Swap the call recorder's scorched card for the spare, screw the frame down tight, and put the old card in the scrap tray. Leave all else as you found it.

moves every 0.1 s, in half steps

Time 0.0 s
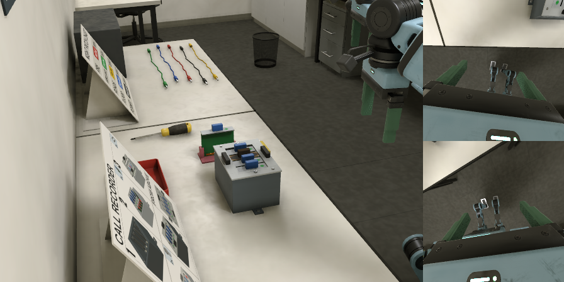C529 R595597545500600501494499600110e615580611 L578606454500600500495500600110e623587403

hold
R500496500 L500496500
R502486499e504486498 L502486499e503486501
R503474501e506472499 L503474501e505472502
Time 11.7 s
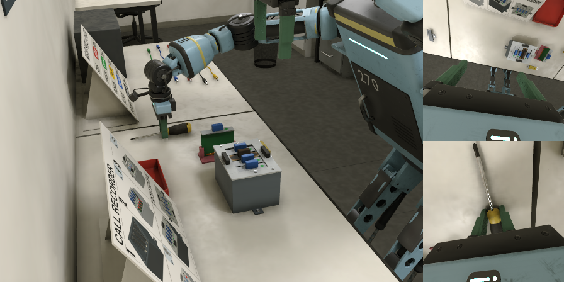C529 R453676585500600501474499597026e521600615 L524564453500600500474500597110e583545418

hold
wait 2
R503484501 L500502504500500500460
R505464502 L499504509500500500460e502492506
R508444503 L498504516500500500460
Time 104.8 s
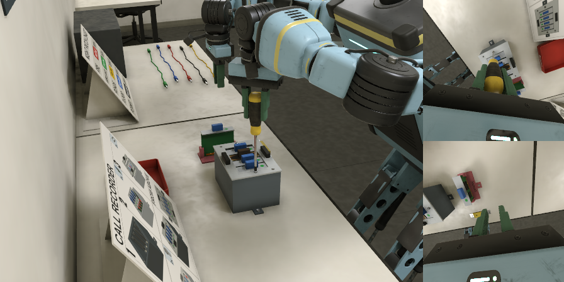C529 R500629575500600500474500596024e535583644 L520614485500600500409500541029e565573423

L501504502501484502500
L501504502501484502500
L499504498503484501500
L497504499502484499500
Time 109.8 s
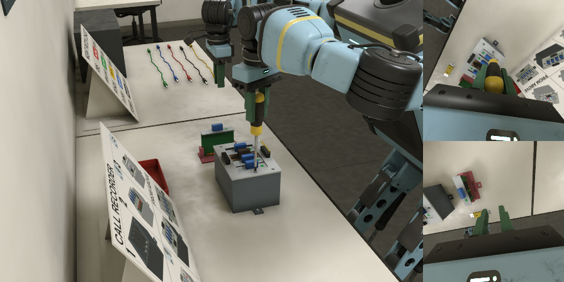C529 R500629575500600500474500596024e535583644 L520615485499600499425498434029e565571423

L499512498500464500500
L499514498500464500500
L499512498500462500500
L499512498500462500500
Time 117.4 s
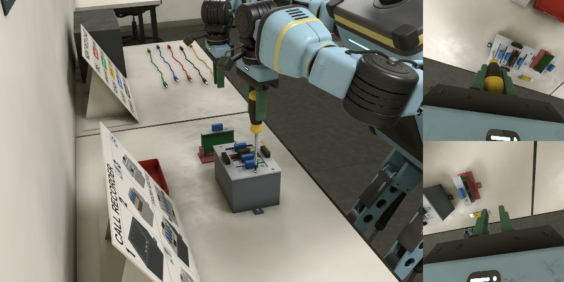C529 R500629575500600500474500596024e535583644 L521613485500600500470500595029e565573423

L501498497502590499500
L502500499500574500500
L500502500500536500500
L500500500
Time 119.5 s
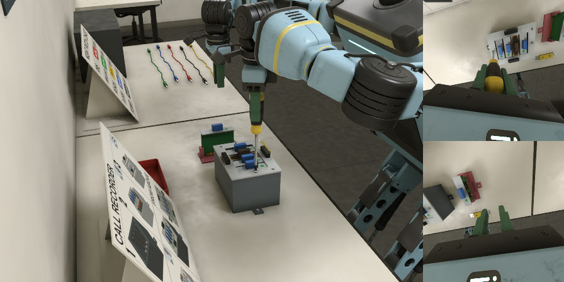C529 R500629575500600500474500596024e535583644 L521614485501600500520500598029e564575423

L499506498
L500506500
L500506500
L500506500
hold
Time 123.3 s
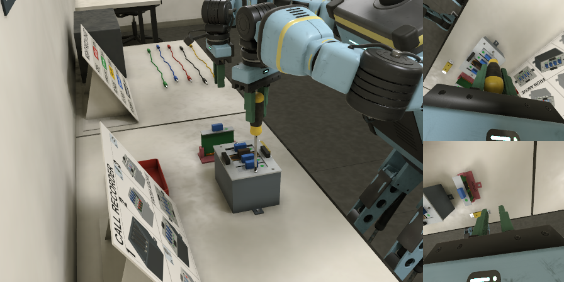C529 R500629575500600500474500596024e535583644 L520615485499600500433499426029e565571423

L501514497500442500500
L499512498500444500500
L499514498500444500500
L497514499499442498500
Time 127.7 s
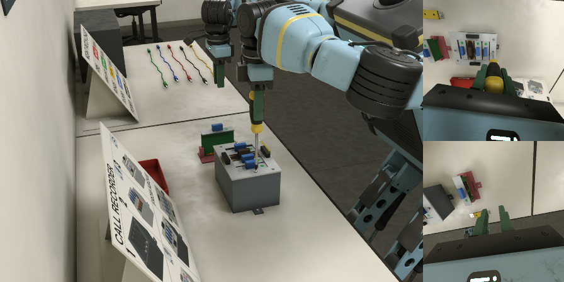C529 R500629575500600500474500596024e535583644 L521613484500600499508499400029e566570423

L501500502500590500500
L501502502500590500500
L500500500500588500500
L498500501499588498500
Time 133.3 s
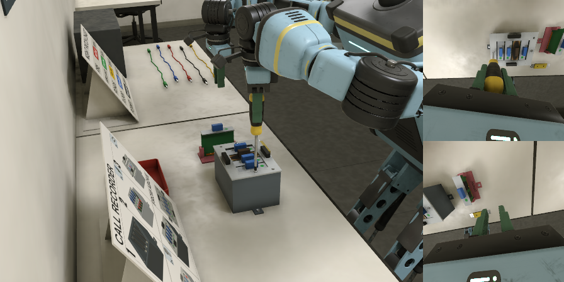C529 R500629575500600500474500596024e534583644 L521614485500600500495500600029e564575423

L500512500500444500500
L500512500500444500500
L500512500500444500500
L499512498502444499500
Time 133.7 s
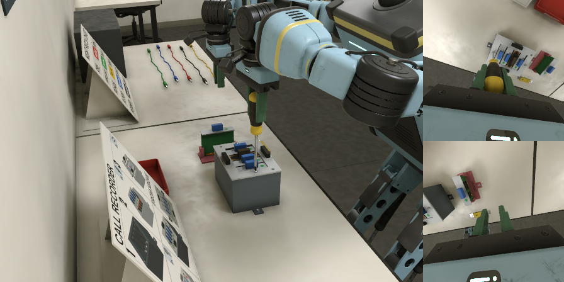C529 R500629575500600500474500596024e534583644 L521614485500600500455500589029e565574423

L499514498502444499500
L500514500500444500500
L498512501499444498500
L498508501499456498500
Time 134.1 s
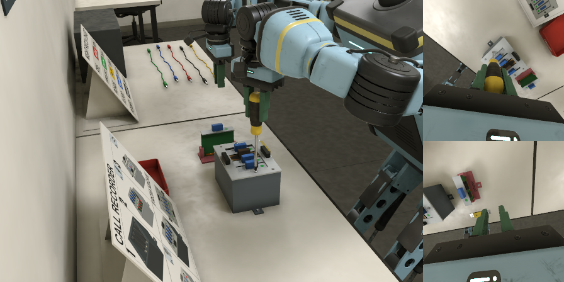C529 R500629575500600500474500596024e534583644 L520614485500600500422500562029e565573423

L502500499500484500500
L502498499500502500500
L502496499500508500500
L502496499500508500500
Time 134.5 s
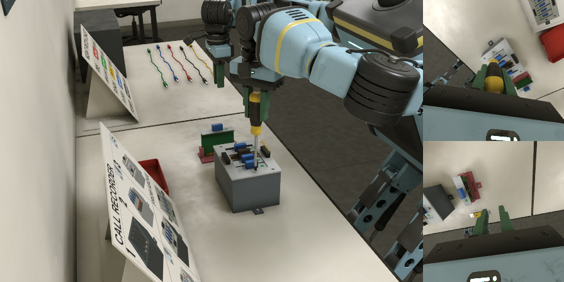C529 R500629575500600500474500596024e534583644 L520614485500600500419500559029e565573423

hold
hold
hold
hold
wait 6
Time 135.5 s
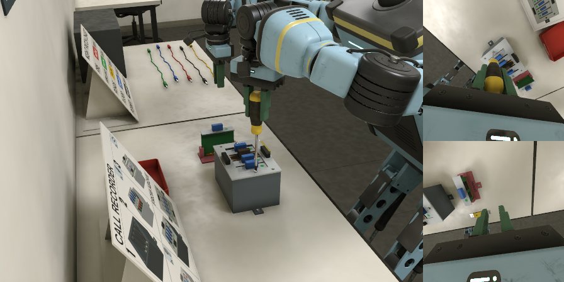C529 R500629575500600500474500596024e534583644 L521614485500600500420500560029e565573423

R502502490500500500494 L500488500
R505504476 L500474500
R508506462 L500458496
R508508453 L502452490499504498500e512462502
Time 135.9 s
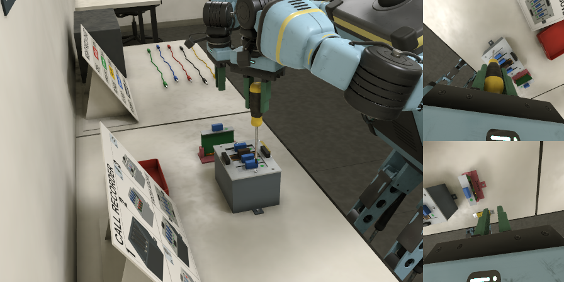C529 R501630569500600500473500596018e532583641 L521607485500600500421500561029e565570423

R511508443 L513460469499512498500e527460482
R513508438 L526474448500518500500
R512508436 L532488437500522500500
R510506437501500502500e474496450 L533494434500522500500
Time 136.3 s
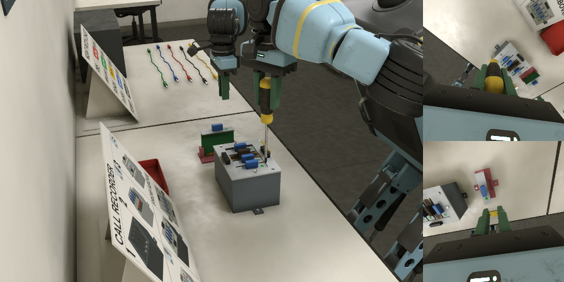C529 R503631557500600500474500596018e526584631 L525602475500600500428500570029e572566416

R511510439 L534498436500522500500e549502451
R511510439 L534498436500524500500e555490455
R511510439 L531498435499524498500
R512510441 L530500433499524498500
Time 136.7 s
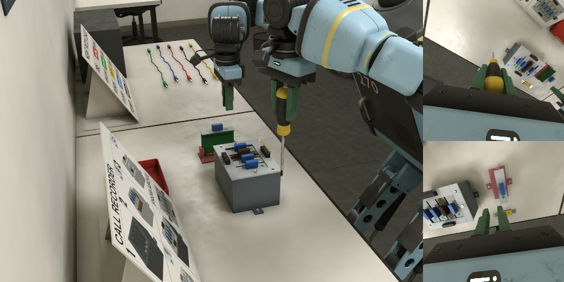C529 R506634542500600501474499596018e521584619 L533602459500600500444500583029e584566406

R513510438 L530500433500524500500e551514461
R513512438 L528500434500522500500
R514516442 L531500435500522500500
R513526444 L532502437499524498500
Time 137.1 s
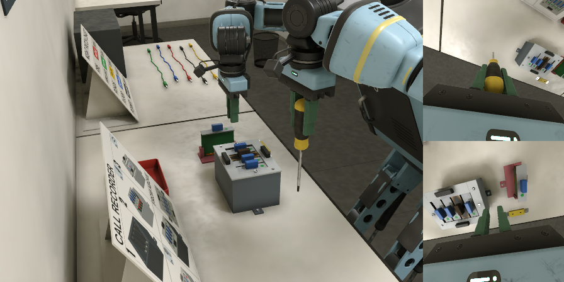C529 R509637528500600501474499596018e518584607 L540602444500600500460500592029e595570398

R510528452 L527496441499522498500
R509530464 L525496446500518500500
R506528474 L519496457500514500500e538502486
R507522480e497508482 L516498471498510501500
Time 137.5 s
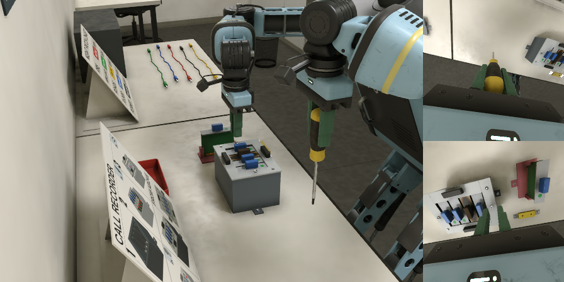C529 R511644521500600501474499596018e516588598 L545602433500600500472500596029e605572393

L510498487
R499498498 L500496496500502500500
hold
hold
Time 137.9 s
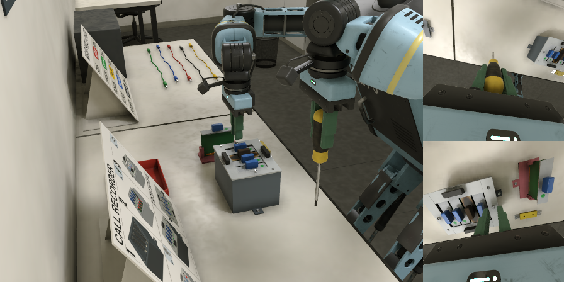C529 R511644520500600501474499596018e516588597 L545602432500600500474500596029e606572392

hold
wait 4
R500502500
R502506499
R500510500
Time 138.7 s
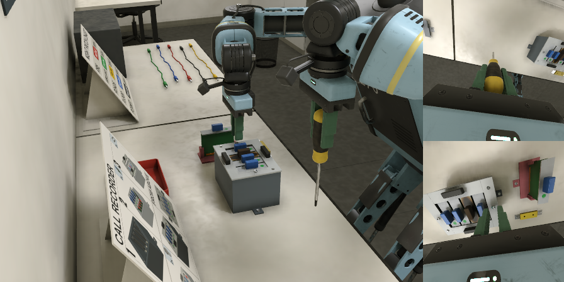C529 R511645520500600501474499596018e516588597 L545602432500600500474500596029e606572393

R499514498
R497514499
R500514500
R500512500
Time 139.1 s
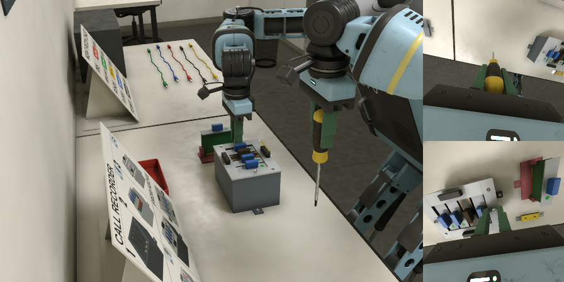C529 R511648520500600501474499596018e516590597 L545602432500600500474500596029e606572393

R500508500
R500504500
hold
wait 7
R498502501
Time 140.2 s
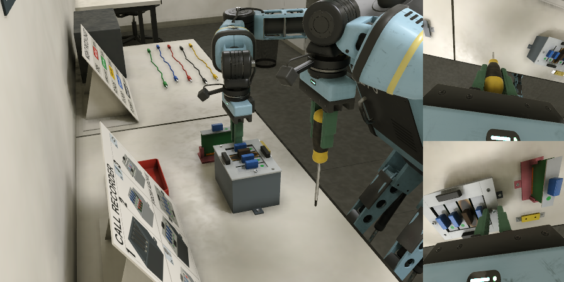C529 R511649520500600501474499596018e516590597 L545602432500600500474500596029e606572393

hold
R498504501
hold
R500504500
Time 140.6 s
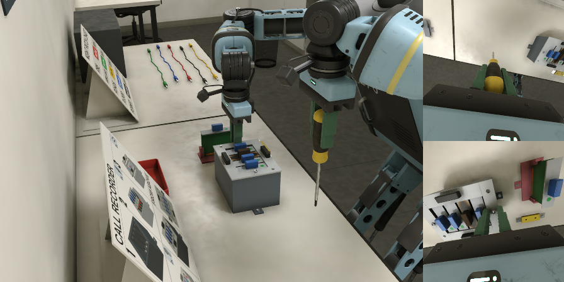C529 R510649520500600501474499596018e516591597 L545602432500600500474500596029e606572393

hold
hold
R500500500
R500502500
hold
R500504500
hold
R500500500
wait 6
R500498500
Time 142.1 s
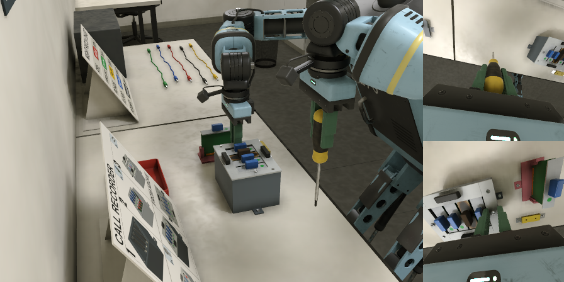C529 R510650520500600501474499596018e516591597 L545602432500600500474500596029e606572393

hold
hold
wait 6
R500500500500500500497
hold
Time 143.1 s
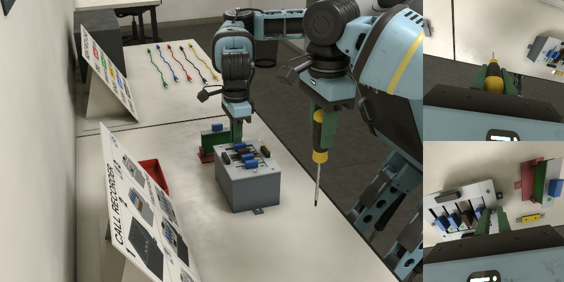C529 R510650520500600501474499596015e516591597 L545602432500600500474500596029e606572393

R500500500500500500497
R500500500500500500497
R500500500500500500497
R500500500500500500497
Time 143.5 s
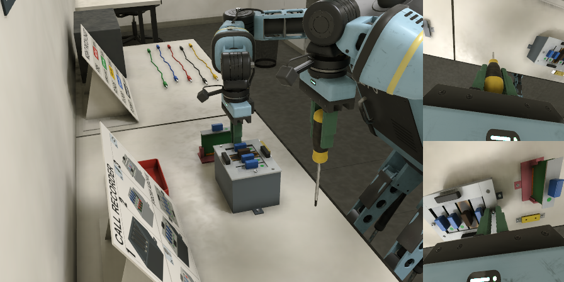C529 R510650520500600501474499596009e516591597 L545602432500600500474500596029e606572393

hold
R500500500500500500497
hold
hold
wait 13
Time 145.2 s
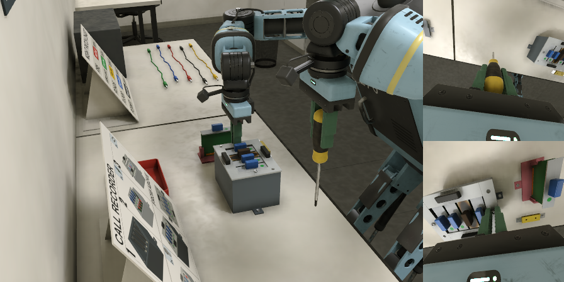C529 R510650520500600501474499596008e516591597 L545602432500600500474500596029e606572393

R500500500500494500500
R500500500500482500500
R500500500500472500500
R501500502500470500500
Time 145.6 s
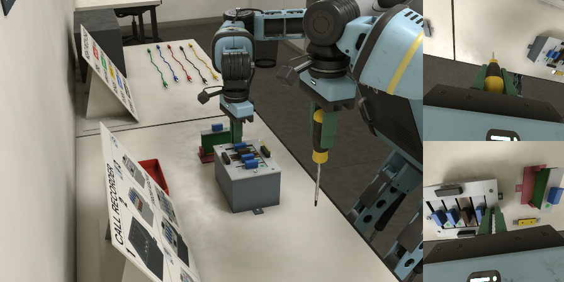C529 R510650520499600501459499591008e516591597 L545602432500600500474500596029e606572393

R501500502500470500500
R499500503500470500500
R498500501500470500500
R498500501500470500500
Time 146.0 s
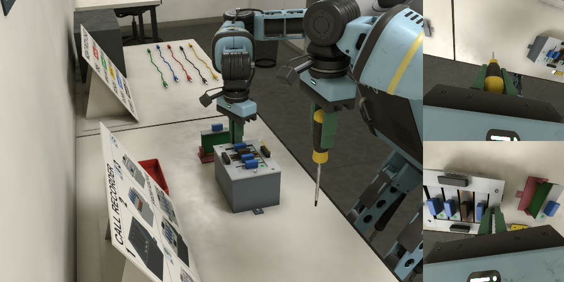C529 R511650520499600500439500579008e516591597 L546602432500600500474500596029e606572392

R498500501500470500500
R500500500500470500500
R500500500500470500500
R500500500500470500500
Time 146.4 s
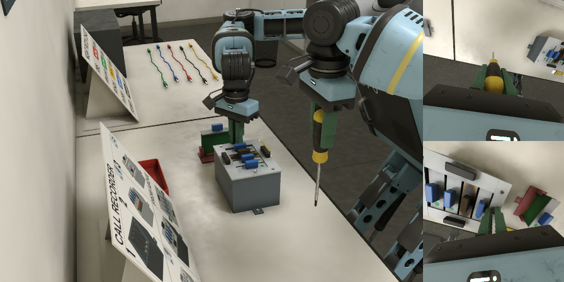C529 R511650520500600500422500563008e516591597 L545602432500600500474500596029e606572393

R498500501500476500500
hold
hold
R500500500500500500507
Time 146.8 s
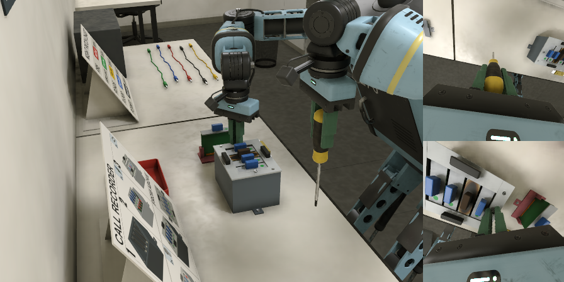C529 R511650520500600500418500557008e516591597 L545602432500600500474500596029e606572393

hold
hold
hold
hold
R500500500
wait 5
R500500500500512500500
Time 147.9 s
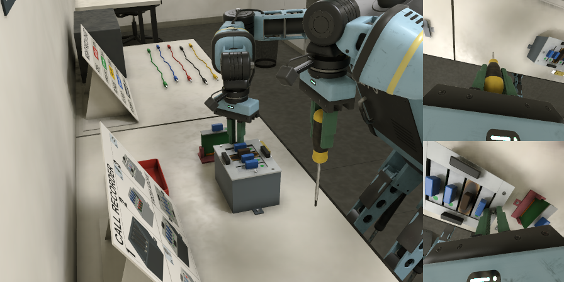C529 R511650520500600500418500558015e516591597 L545602432500600500474500596029e606572393

R500500500500536500500
R501500502500554500500
R501500502500560500500
R502500499500560500500
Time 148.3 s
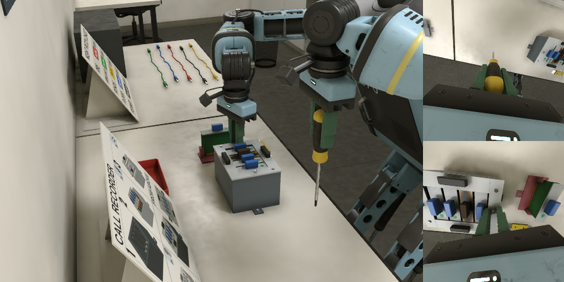C529 R511650520500600500448500585015e516592597 L545602432500600500474500596029e606572393

R502500499500560500500
R500500500500560500500
R500500500500560500500
R501500502500560500500
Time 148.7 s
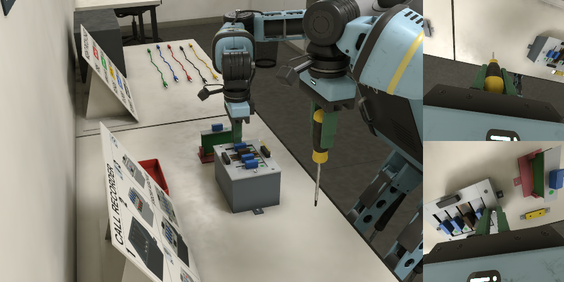C529 R511650520500600500491500600015e516592597 L545602432500600500474500596029e606572393

R501500502500562500500
R500500500500562500500
R500500500500560500500
R500500500500560500500
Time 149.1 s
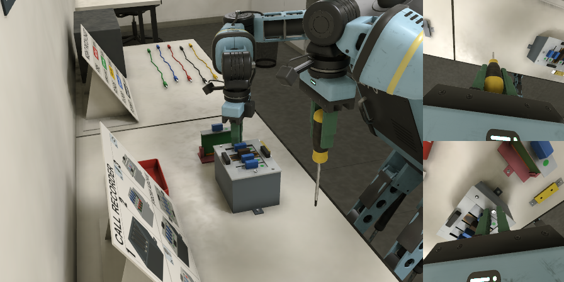C529 R511650520500600500537500593015e516593597 L545602432500600500474500596029e606572393

R498500501500560500500
R498500501498560501500
R500500500498560501500
R500500500500560500500
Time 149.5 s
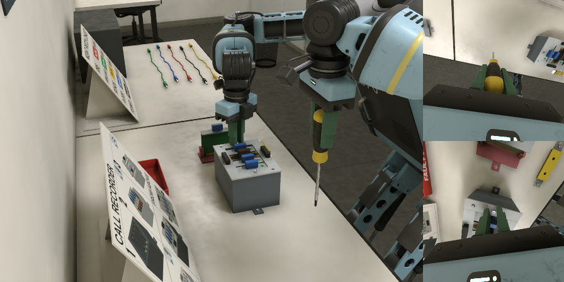C529 R510650520500600500575500566015e516594598 L545602432500600500474500596029e606572393

R500500500500560500500
R502500499500560500500
R502500499500560500500
R500500500500560500500
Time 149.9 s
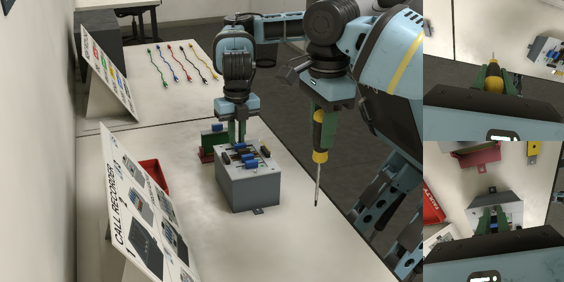C529 R510650520500600500595500531015e516595597 L545602432500600500474500596029e606572393

R500500500500560500500
R500500500500560500500
R500500500500562500500
R500500500500562500500
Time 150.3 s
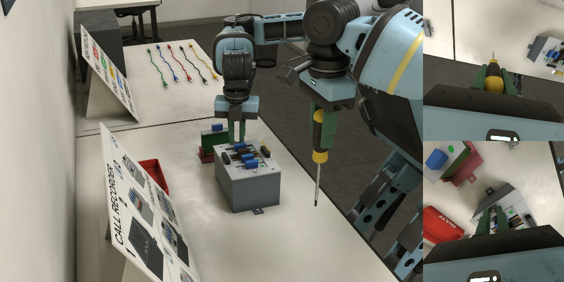C529 R510650520500600500598500479015e517596597 L545602432500600500474500596029e606572393

R500500500500560500500
R500500500500560500500
R500500500500548500500
R500500500500524500500
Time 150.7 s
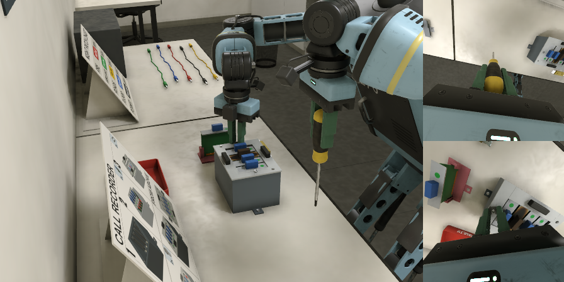C529 R510650520500600500583500444015e517597597 L545602432500600500474500596029e606572393

hold
hold
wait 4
R500500500500500500497
hold
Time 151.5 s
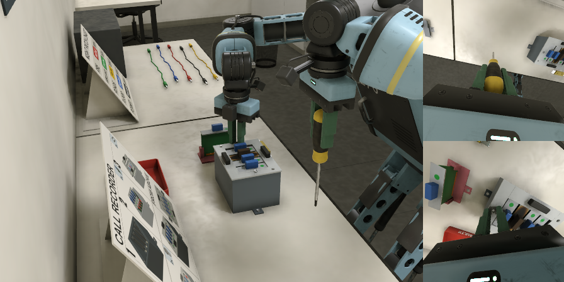C529 R511650520500600500582500443012e517597597 L545602432500600500474500596029e606572393

R500500500500500500497
hold
R501500502500500500497
hold
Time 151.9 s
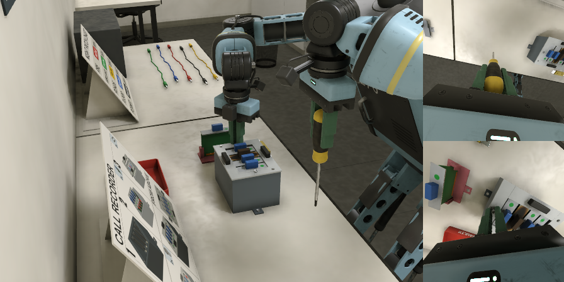C529 R511650520500600500582500443008e517597597 L545602432500600500474500596029e606572393

hold
R500500500
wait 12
R500500500500484500500
R500500500500454500500
R500500500500430500500
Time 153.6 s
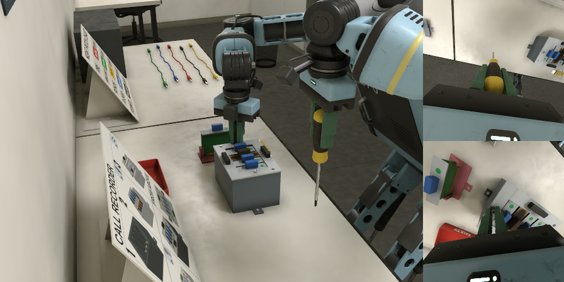C529 R510650520500600500590500457008e517597597 L545602432500600500474500596029e606572393

R501500502500422500500
R501500502500422500500
R501500502500422500500
R500500500500422500500
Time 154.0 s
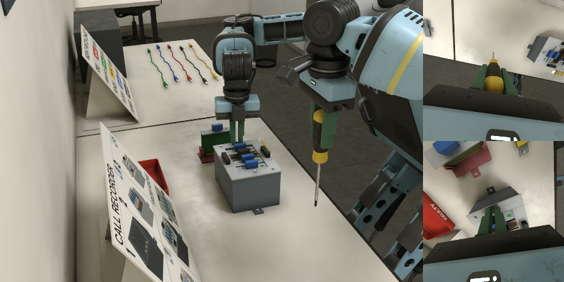C529 R511650520500600500600500508008e517596597 L545602432500600500474500596029e606572392

R500500500500422500500
R500500500500422500500
R500500500500422500500
R498500501500424500500
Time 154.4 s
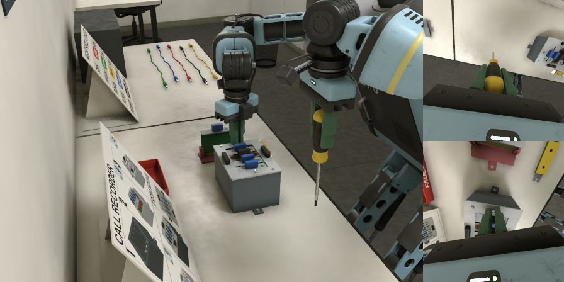C529 R511650520500600500573500568008e517596598 L545602432500600500474500596029e606572393

R498500501500422500500
R498500501501422502500
R498500501501424502500
R500500500500422500500
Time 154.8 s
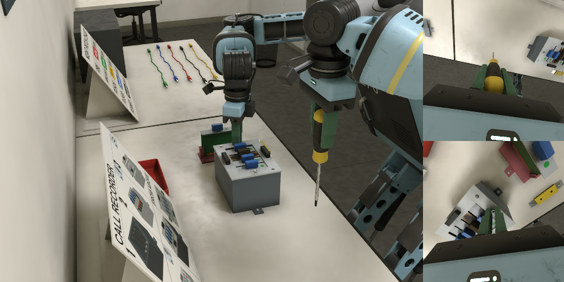C529 R511650520499600500522500598008e517595598 L546602432500600500474500596029e606572393

R500500500500422500500
R500500500500422500500
R498500501500422500500
R498500501500422500500
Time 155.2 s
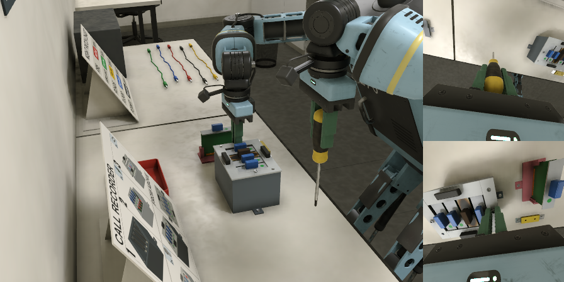C529 R511650520500600500463500593008e517595598 L545602432500600500474500596029e606572393

R500500500500422500500
R500500500500422500500
R500500500500438500500
R500500500500468500500
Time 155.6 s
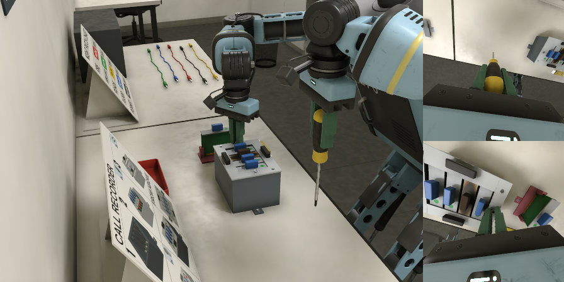C529 R511650520500600500420500560008e516595598 L545602432500600500474500596029e606572393

hold
hold
R500500500500500500500
hold
R500498500
hold
hold
R500500500
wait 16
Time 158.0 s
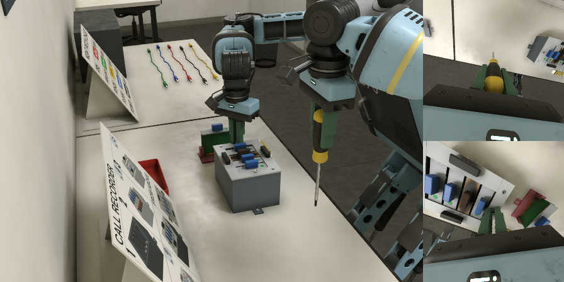C529 R511650520500600500418500557008e517595598 L545602432500600500474500596029e606572393

R500500500500500500507
hold
hold
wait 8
R500500500500514500500
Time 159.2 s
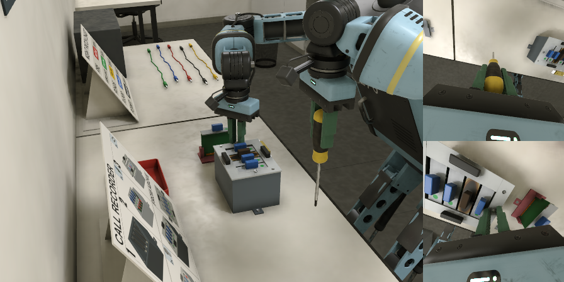C529 R511650520500600500418500557015e516595598 L545602432500600500474500596029e606572393

R500500500500538500500
R500500500500556500500
R500500500500560500500
R500500500500560500500
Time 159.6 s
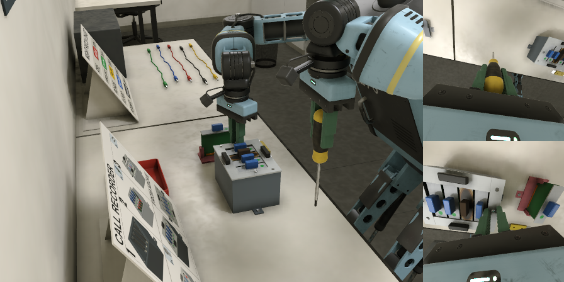C529 R511650520500600500444500583015e517596598 L545602432500600500474500596029e606572393

R499500498500560500500
R499500498500560500500
R500500500500560500500
R500500500500560500500
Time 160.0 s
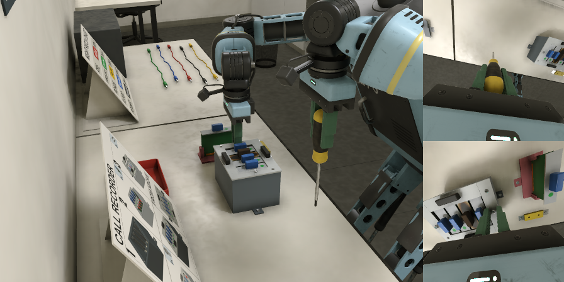C529 R511650520500600500487500599015e517596598 L545602432500600500474500596029e606572393

R500500500500560500500
R500500500500560500500
R500500500500560500500
R501500502500560500500
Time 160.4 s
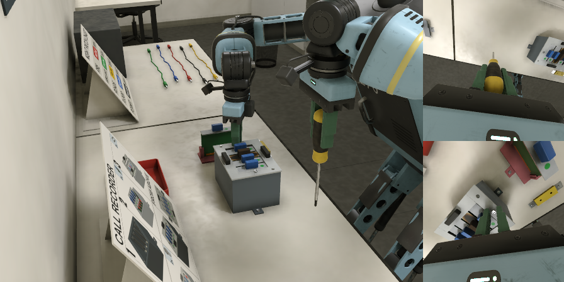C529 R511650520500600500533500595015e517597598 L545602432500600500474500596029e606572393

R501500502500560500500
R500500500500560500500
R500500500500560500500
R500500500500562500500
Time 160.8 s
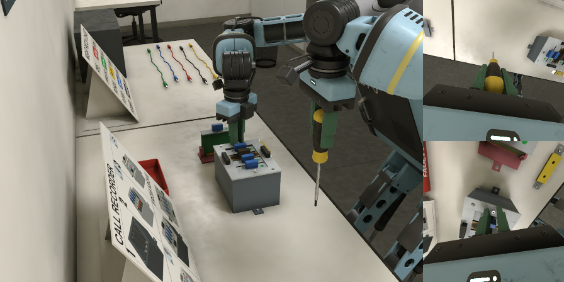C529 R511650520500600500567500574015e517598598 L545602432500600500474500596029e606572393

R500500500500562500500
R500500500501560502500
R500500500501560502500
R500500500500560500500
